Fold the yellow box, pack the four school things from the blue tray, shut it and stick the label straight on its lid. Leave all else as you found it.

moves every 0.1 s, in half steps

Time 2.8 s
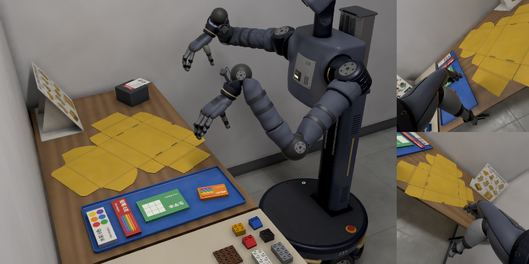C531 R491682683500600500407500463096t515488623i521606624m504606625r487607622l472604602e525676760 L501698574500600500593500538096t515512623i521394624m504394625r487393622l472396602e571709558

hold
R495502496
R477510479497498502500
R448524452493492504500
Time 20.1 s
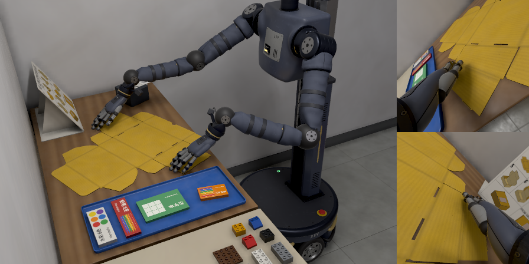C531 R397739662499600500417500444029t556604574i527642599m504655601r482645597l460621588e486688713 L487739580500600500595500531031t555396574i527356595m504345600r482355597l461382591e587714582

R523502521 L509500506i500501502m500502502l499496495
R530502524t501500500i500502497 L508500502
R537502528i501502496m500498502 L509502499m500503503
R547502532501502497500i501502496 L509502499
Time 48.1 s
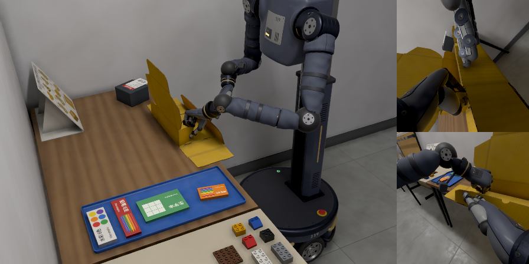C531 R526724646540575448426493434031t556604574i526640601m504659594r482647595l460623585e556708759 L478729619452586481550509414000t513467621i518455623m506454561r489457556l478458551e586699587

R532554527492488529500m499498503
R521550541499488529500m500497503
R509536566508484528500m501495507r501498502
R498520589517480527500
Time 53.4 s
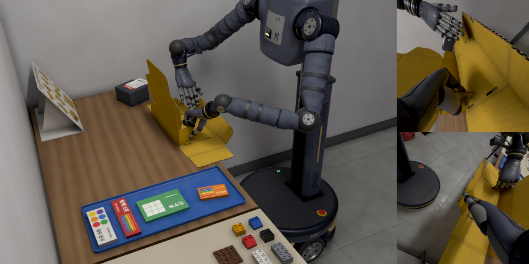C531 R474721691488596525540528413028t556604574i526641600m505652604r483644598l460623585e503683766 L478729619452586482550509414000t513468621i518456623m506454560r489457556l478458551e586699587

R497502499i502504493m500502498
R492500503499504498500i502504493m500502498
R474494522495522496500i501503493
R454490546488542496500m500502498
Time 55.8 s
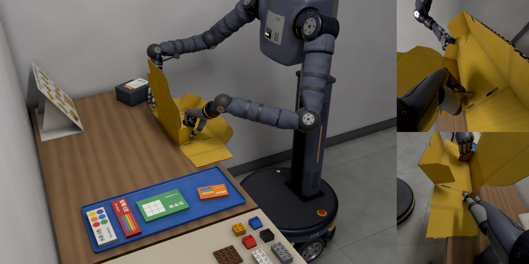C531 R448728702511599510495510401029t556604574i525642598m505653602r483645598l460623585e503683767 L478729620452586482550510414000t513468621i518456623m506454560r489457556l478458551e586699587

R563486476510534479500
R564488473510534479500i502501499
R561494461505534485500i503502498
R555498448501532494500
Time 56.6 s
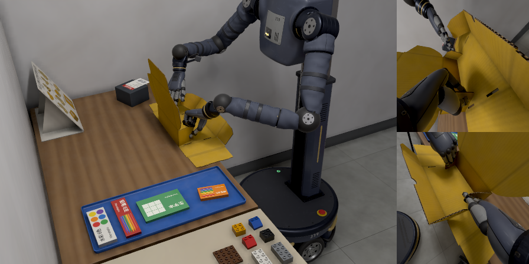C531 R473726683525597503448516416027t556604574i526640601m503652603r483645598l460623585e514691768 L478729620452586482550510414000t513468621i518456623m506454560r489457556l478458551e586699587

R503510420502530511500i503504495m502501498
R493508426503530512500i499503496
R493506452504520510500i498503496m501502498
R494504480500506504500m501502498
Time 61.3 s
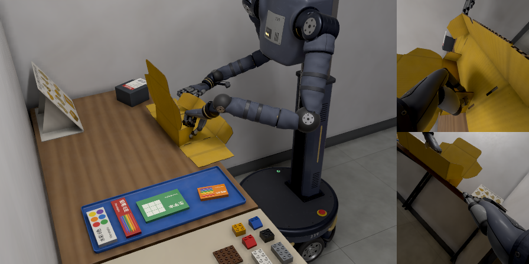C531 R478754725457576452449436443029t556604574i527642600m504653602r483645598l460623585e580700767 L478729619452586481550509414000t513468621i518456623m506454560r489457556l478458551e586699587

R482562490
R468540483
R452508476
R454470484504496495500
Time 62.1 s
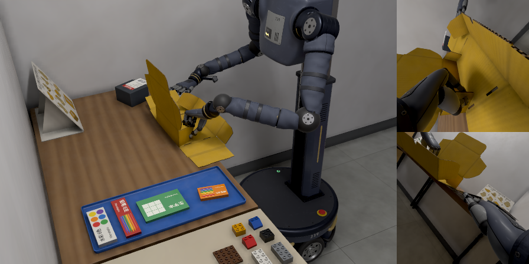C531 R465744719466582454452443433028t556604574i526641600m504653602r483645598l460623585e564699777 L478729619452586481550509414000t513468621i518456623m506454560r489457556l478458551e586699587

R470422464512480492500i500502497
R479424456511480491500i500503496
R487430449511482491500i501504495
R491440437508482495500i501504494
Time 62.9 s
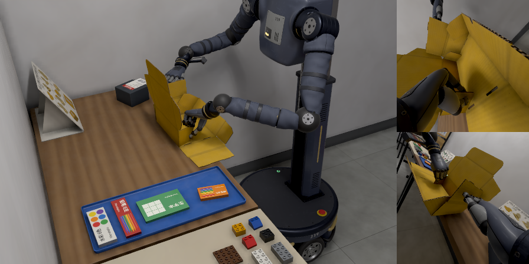C531 R461720693485591460468458415029t555604574i527643598m504653602r483645598l460623585e531686787 L478729619452586482550509414000t513468621i518456623m506454560r489457556l478458551e586699587

Ri501503493
R498502497500500500500i501503493
Ri501501495
Ri501501496
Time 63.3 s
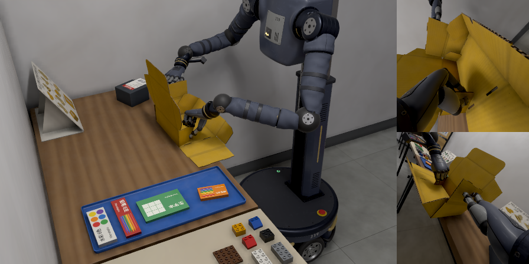C531 R461720693485591460468457415030t555604574i527645592m504653602r483645598l460623585e531687787 L478729619452586481550509414000t513468621i518456623m506454560r489457556l478458551e586699587

Ri501502496
Ri501502497
R497502499i501501499
R496504500
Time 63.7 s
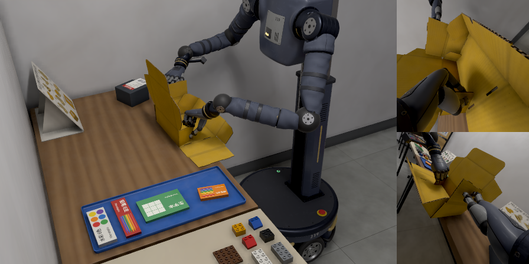C531 R461720693485590460468457415031t555604574i527646590m504653602r483645598l460623585e532687787 L478729619452586481550509414000t513468621i518456623m506454560r489457556l478458551e586699587

Ri501500502
hold
Ri500499503
R498502497i500499503
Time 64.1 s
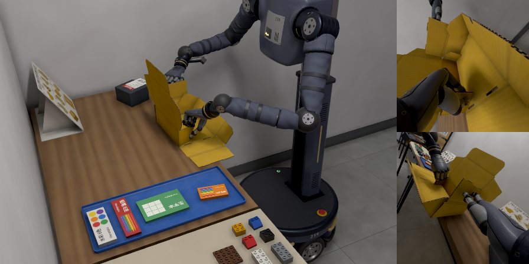C531 R461720693485590460468457415031t555604574i527646592m504653602r483645598l460623585e532687787 L478729619452586481550509414000t513468621i518456623m506454560r489457556l478458551e586699587

L504530495
Ri500499503 L504524495
Ri500499502 L504518495
Ri500497504 L502510496
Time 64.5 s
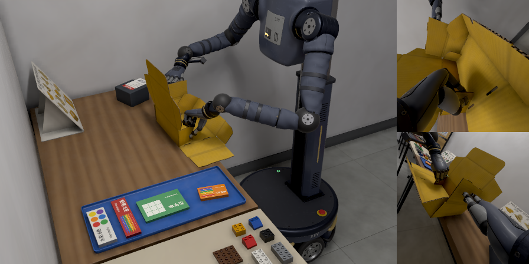C531 R461720693485590460468457415031t555604574i527646594m504653602r483645598l460623585e532687787 L478729619453586481550509414000t513468621i518456623m506454561r489457556l478458551e586699587

Ri500496504 L502508496
Ri500497504
hold
hold
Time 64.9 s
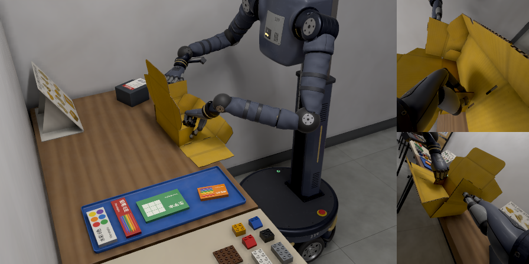C531 R461720693485590460468457415029t555604574i526643598m504653602r483645598l460623585e532687787 L478729619453586482550509414000t514468622i518456623m507454561r489457556l478458551e586699586

L500504500
Ri501500500 L501500497
hold
Ri501500499
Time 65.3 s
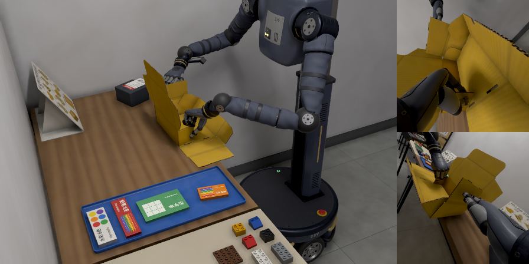C531 R461720693485591460468457415029t555604574i526642599m504653602r483645598l460623585e532687787 L478728619454587482550509414000t514468622i518456623m506455561r489457556l478458551e586699586

hold
hold
Ri501501498
L500508500
Ri501500499 L500518500
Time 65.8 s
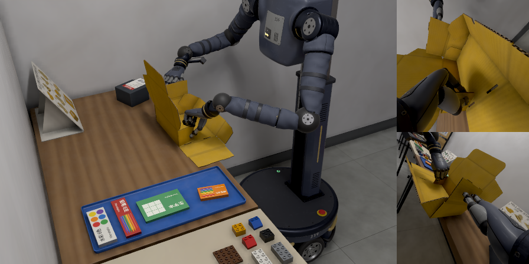C531 R461720693485591460468458415029t555604574i527642597m504653602r483645598l460623585e532687787 L478728619454587482550509414000t514468622i518456623m506455561r489457556l478458551e586699586

Ri501501499 L500526500
L499532498
Ri501502499 L499536498i507531478
Ri501501500 L501538497
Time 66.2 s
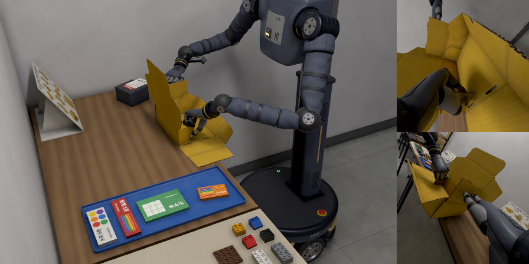C531 R461720693485590460468457415029t555604574i527643597m504653602r483645598l460623585e532687787 L478729619452586482550510414000t514468622i518457623m506454560r489457556l478458551e586699587

Ri501500500
Ri501500500
Ri501501499
Ri501500500
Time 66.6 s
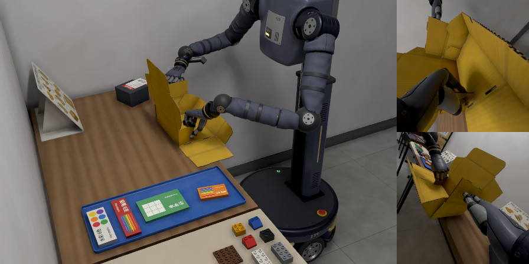C531 R462720693485590460468457415030t555604574i527644596m504653602r483645598l460623585e532687787 L478729619452586482550509414000t513469622i518457623m506454560r489457556l478458551e586699587

Ri501500499
Ri500499501
Rt514491504i499497503m500499501
Rt530463517i497493506m500495503r501498502
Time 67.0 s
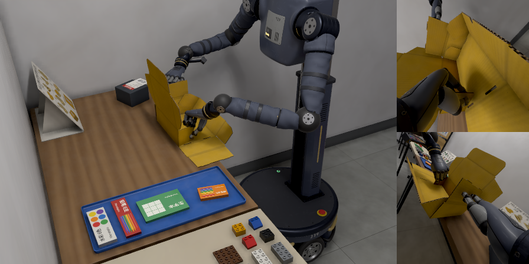C531 R462720693485590460468457415032t562600576i526643598m504653603r483645598l460623585e532687787 L478729619452586482550509414000t513469622i518457623m506454560r489457556l478458551e586699587

Rt523429533i496492507m500486506r502495503l503501499
Rt490403538i496490507m500481505r504489506l506501499
Rt444397521i497492506m500487502r504489505l508502498
Rt439425503m500495499
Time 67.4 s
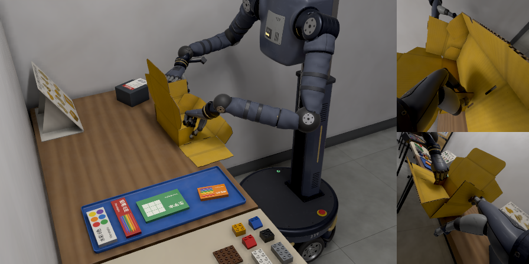C531 R462720693485590460469457415096t549492618i521631606m504634609r487633604l467625584e532687787 L478729619452586482550509414000t513469622i518457623m506454560r489457556l478458551e586699587

Rt456459491i500497502m500496499
Rt480483490i501498501
Rt492493494l501500500
Rt495500499i501496503m500497503r500496503l501498502
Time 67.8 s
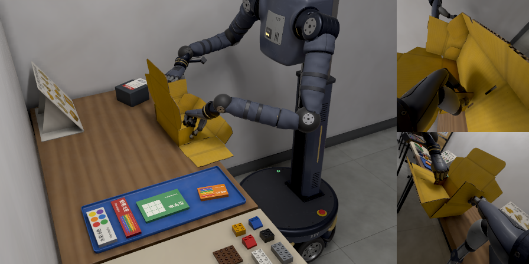C531 R461720693485590460468457415096t517464607i520629608m504630608r487631605l469625583e532687787 L478729619452586482550509414000t513469622i518457623m506454560r489457556l478458551e586699587

R512500490498508501500t498508507i501489509m500489509r500487510l503491510
R534494478497520502500t499512509i501488510m500488510r500487510l503491510
R548490472495524503500t500511507m500489508r500494504l502493508
R549490469493524504500t500507504r500496503
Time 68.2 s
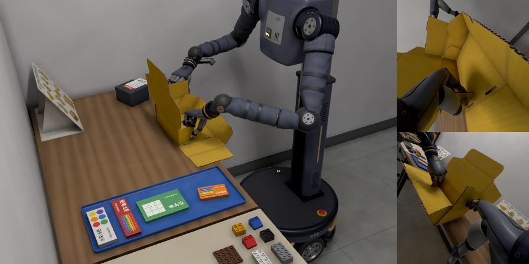C531 R469718690477589460458454422096t515476616i519615618m504618618r487620614l472616593e539689787 L478729620452586481550509414000t513469622i518457623m506454560r489457556l478458551e586699587

R549490469492526503500t500502502i501498501m500499500l500497502
R549488469494526502500t500509504i503493502m500496500r500497502
R531492478497516502500t501524508i502484505m500491502
R511498488t501532507i502481505m500489503
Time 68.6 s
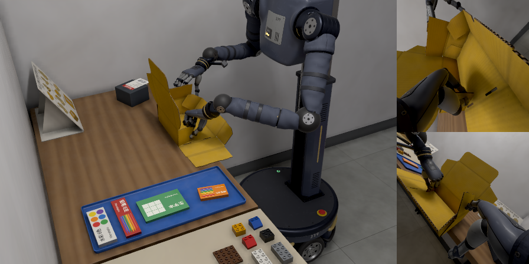C531 R477715685469586460447449432096t516491623i518607621m504611620r488617616l472611598e559699777 L478729619452586482550509414000t513469622i518457623m506454560r489457556l478458551e586699587

Ri502487504
R495508496502498499500t499479493i503514496m500507499
R497508495t499471492i504521493
Ri505523491
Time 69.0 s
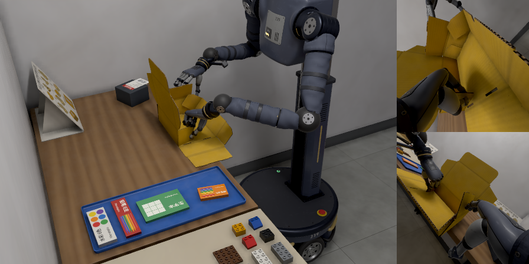C531 R477715686469586460447449432096t515482620i518614619m504615620r488617616l472611598e559699777 L478729620452586482550509414000t513469622i518457623m506454560r489457556l478458551e586699587

R497504492502500499500i506515492
R504506483500510500500i506509495
R513510475499522503500i506504498
R518512469498528504500i505501500
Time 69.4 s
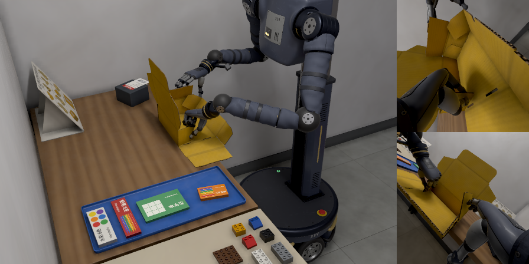C531 R479716683463585462440447439096t515478617i521624613m504616619r487617616l472611598e567703768 L478729620452586481550509414000t513469622i518457623m506454560r489457556l478458551e586699587

R519512467498530504500i505498502e590520400
R515510464498530504500i505496503e578510403
R508508464499526503500i504495503e561502406
R490504462502516499500i504494503e513508432
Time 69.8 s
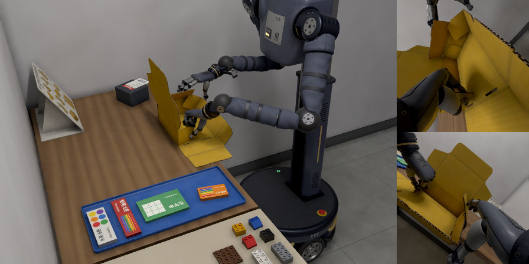C531 R482717677454583469430445455096t515477617i521620616m504616619r488617616l472611598e585706747 L478729619452586481550509414000t513469622i518457623m506454560r489457556l478458551e586699587

R471502462506506494500i504495503e461518465
R457502466507498493500i503495503e430524488
R455502470506496491500i502495502e421522496
R457502470508496490500i501496502e417520501
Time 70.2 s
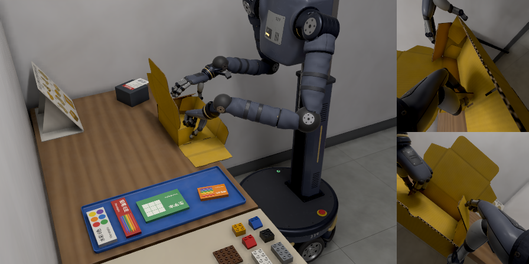C531 R475716671457586472427449454096t515477617i523616618m504616619r487617616l472611597e574710742 L478729619452586482550509414000t513469622i518457623m506454560r489457556l478458551e586699587

R458500472508496490500e417514503
R468508473513500491500i500498501e429510496
R480514472519504493500t500501501e444506483
R486514478516504495500i499498501e465504482
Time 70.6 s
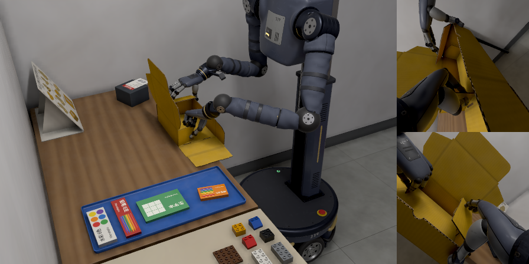C531 R470717667461590482424457450096t514477617i523614619m504616619r488617616l472611597e560712741 L478729619452586481550509414000t513469622i518457623m506454560r489457556l478458551e586699587

Ri499499500
Rt503502501i499500500
hold
Rt503503501
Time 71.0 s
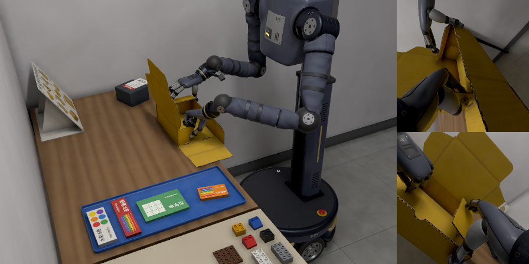C531 R470717666461591483424458450096t514477617i521615619m504616619r487617616l472611597e558712740 L478729619452586481550509414000t513469622i518457623m506454560r489457556l478458551e586699587

Rt503503501
R494508494503500498500i501500500
R497514488508502495500i501500500e490502488
R501520480518508491500i500499500e477502479
R501524480522510490500i500499500e467502478
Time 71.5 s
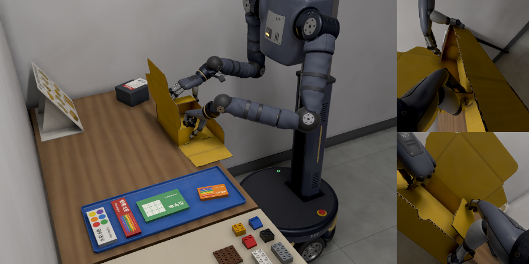C531 R471718665463592490422463450096t516478618i521616618m504616619r487617616l472611597e556712738 L478729619452586481550509414000t513469622i518457623m506454560r489457556l478458551e586699587

R500524486526508493500e460500485
R498526489527504494500e455498493
R496528493527504494500e454496494
R494524494520504494500e466498495
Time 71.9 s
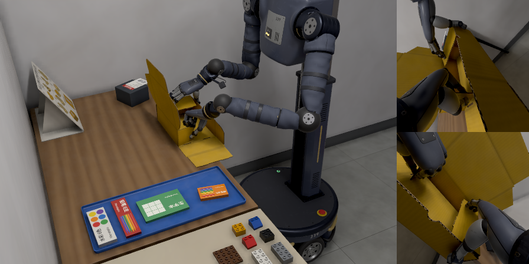C531 R471721664465593508418474449096t516479618i521616618m503619618r487617616l472612597e548712736 L478729619452586481550509414000t513469622i518457623m506454560r489457556l478458551e586699587

Rm501497502
Rt501500500i501500501m502496502
R493516497
Rm502495502
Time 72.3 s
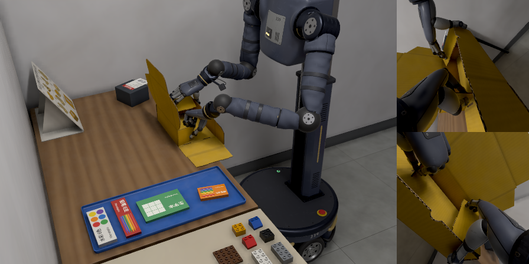C531 R471722664465593511418475449096t515478618i522616618m503619618r487617616l472612597e546712735 L478729619452586481550509414000t513469622i518457623m506454560r489457556l478458551e586699587

R497514507507486496500t501500500e479496530
R503514519511472495500m502494503e468490561
R505512526514466496500i499499500m502493503e467486571
R506508527514464496500t499499500e469482567
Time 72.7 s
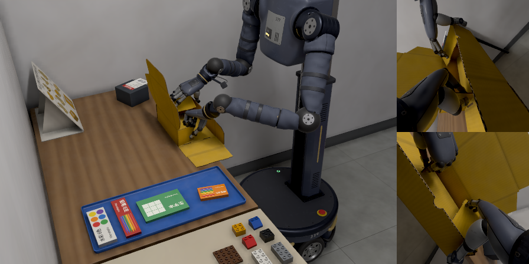C531 R472722667463592511427478435096t516478617i522617618m504620619r487617616l472612597e541710745 L478729619452586482550509414000t513469622i518457623m506454560r489457556l478458551e586699587

R500506522513462499500m501491503
R490508518514464503500
R484508515512464504500m501492502
R483508514512464504500i500498500m501492502
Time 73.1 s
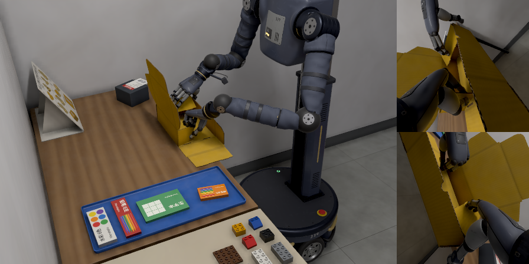C531 R471722671457590508448482416096t515477617i521616618m504617620r487617616l472612597e534705758 L478729619452586482550509414000t513469622i518457623m506454560r489457556l478458551e586699587

R481510512513464506500
R479510511513464506500
R479510511512462504500i501499501
R478508510512462507500
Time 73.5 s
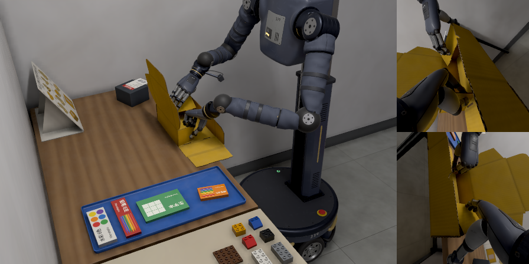C531 R468722673450587502473487405096t515477617i520616618m504614620r487617616l472612597e524697768 L478729619452586482550509414000t513469622i518457623m506454560r489457556l478458551e586699587

R475508506510464508500m501497501
R472508501510464508500
R467508497508464509500m501499500
R465506494508464509500m501500500
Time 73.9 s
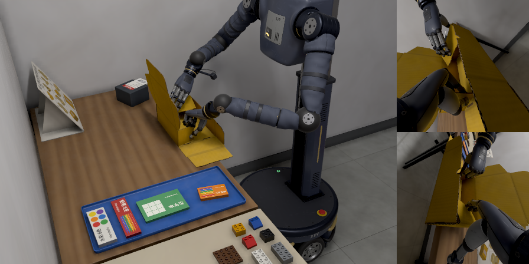C531 R463721673444582492501491400096t515477618i521616618m505612621r487617616l472612597e515688774 L478729619452586481550509414000t513469622i518457623m506454560r489457556l478458551e586699587

R463506495508464509500m500502499
R465506497509464511500i501498501m500503499
R463506498508464512500m499504499
R463506498506464510500
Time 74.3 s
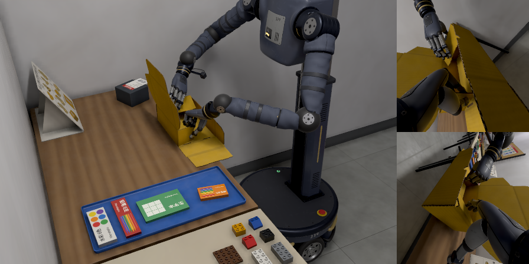C531 R456721671441578478531498405096t515477618i521618617m505615620r487617616l472612597e503676776 L478729619452586481550509414000t513469622i518457623m506454560r489457556l478458551e586699587

R471506499506476506500
R482506502504492502500i500496503
Ri500495503
Ri500494503
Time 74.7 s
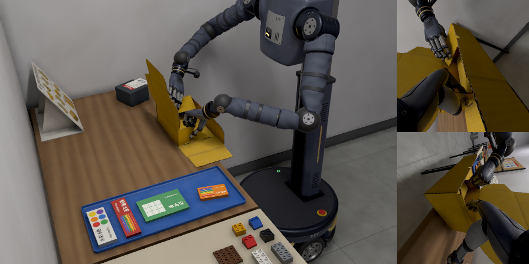C531 R454721671441577475538499408096t515477617i521619617m504616620r487617616l472612596e502674776 L478729619452586481550509414000t513469622i518457623m506454560r489457556l478458551e586699587

Rt500503501i500490505m500497502r500498501l500495504
R492508498t500511506i500484508m500489506r500490506l500485510 L501534497
R494508494503500498500t500512506m500488505r500489506l500485509 L501532497
R496508493503498498500i500498500m500488503r500489505 L501528497
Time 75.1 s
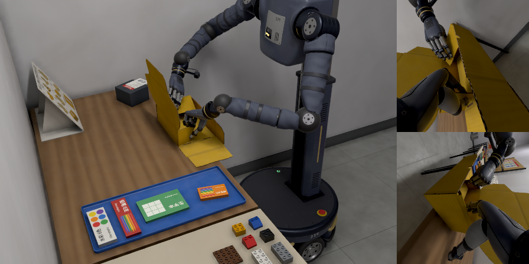C531 R455722670441577475538500408096t515485622i521610622m504607624r488609620l472600605e502675775 L478729619452586482550509414000t513469622i518457623m506454560r489457556l478458551e586699587

R495506492503498498500t500513503i500502498m500489501r500489501 L501526497
R496508493502500496500i500504497m500487500r500487500 L501524497
R499506491502500496500i500503498m500487501r500488500l501493503 L501522497
R499506491t500506499m500500501r500488500l501486503 L501520497
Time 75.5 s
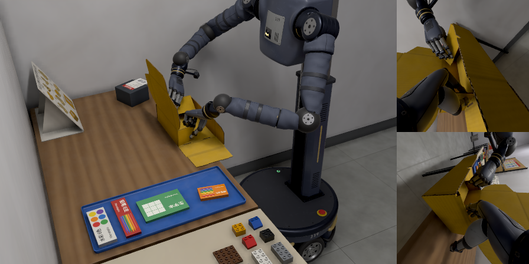C531 R455722668443579476539500408090t515498625i521609623m504596625r488594621l472596607e501675773 L478729619453586482550509414000t513469622i518457623m506454560r489457556l478458551e586699586

R497504492502498496500t500510499i500504497m500503500r500488500l500488503 L499518498
R497504492t500510500r500488500 L499516498
R501504490501498497500t500512500i500504497r500495500l500496500 L499514498
R502506489501498497500t500502500i501495502m500499500r500513500l500508499 L501512497
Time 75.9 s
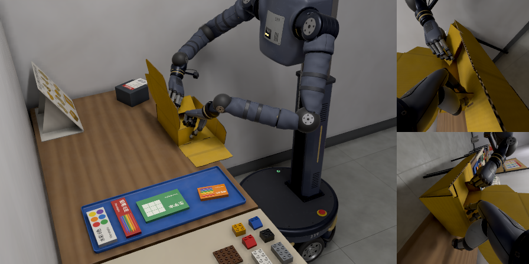C531 R455723667445580476540500408081t515508625i520609623m504599625r488581622l472583610e500676772 L478729619453586482550509414000t513469622i518457623m507454560r489457556l478458551e586699586

R501504490502498496500t500505500i500493503m500497500l500514496 L501510497
R501504494t500502500 L499508498
Rt500505500i500494502m500496500r500502500l500504498
Rt500504500m500496500r500498500l500501500
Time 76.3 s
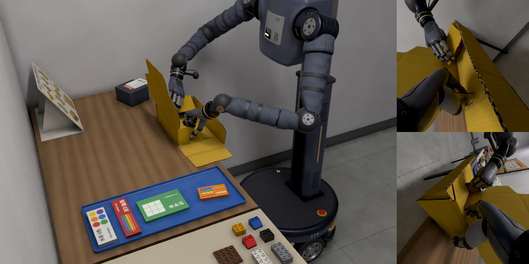C531 R456723665447581476541500409072t515513624i521602625m503596625r488596622l473593608e499676770 L478729619453587482550509414000t514469622i518457623m507455560r489457556l478458551e586699586

Rt500504499i500496501m501496500r500497500l499500500
Rt500503500i500497501m501497501r500497500
Rt500505499i500497500m501497500
Rt500506499i500496500m500496500r500498500l500499500
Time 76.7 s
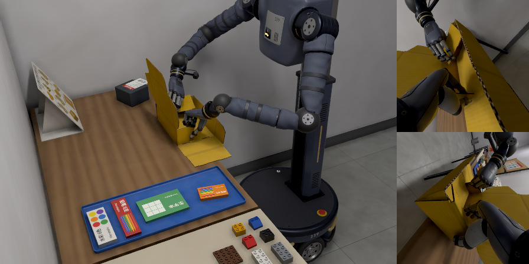C531 R456723665447581476541500409066t515515624i521598626m504593625r488592622l472593608e499676770 L478729619453587482550509414000t513469622i518457623m507455560r489457556l478458551e586699586

Rt500508499i500496500
R500500500t500509499i500496500m500495500r500498500l500499501
R500500500t501511499i500495501m500494500r500498500l500499501
Rt501512499i500494501
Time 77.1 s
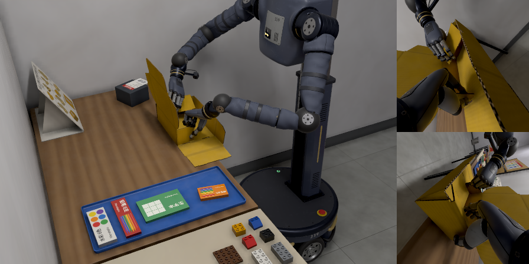C531 R456723665447581476541500409063t515516624i521596626m504592625r488590622l472592608e499676771 L478729619453587482550509414000t513469622i518457623m507455560r489457556l478458551e586699586

Rt501513499m500493500
Rt501514498i499493501
Rt501515498m500492500r500499500
Rt501516497i499492500l500499500
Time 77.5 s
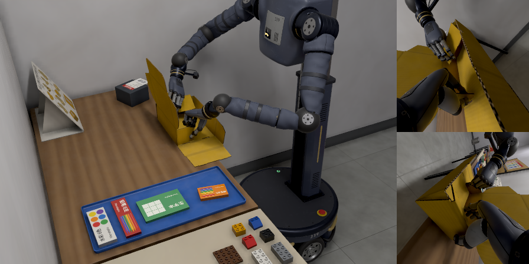C531 R456723666447581476541500409062t515517624i521596626m504592625r488589622l472591609e499676771 L478729619453587482550509414000t513469622i518457623m507455560r489457556l478458551e586699586

Rt502517497i499491501m500491499
Rt502519497
Rt502520496i499490501m500490499r500499500
Rt502521496
